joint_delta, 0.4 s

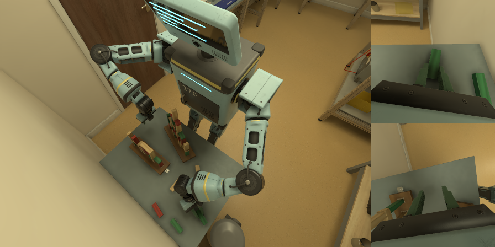R joints 111 42 -127 133 -105 77 2, 294 -235 111, 0 -25 -97, -100 -2 0, 44. L joints 80 35 -105 87 -137 94 140, 485 337 17, 18 65 -74, 96 -26 0, 25. Torso joints 506. Base. Camera 534 324 1009, -36 -34 -87, -65 76 -3

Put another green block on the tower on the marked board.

R500500500501500500501500 L519518511536511522496490 B500500500
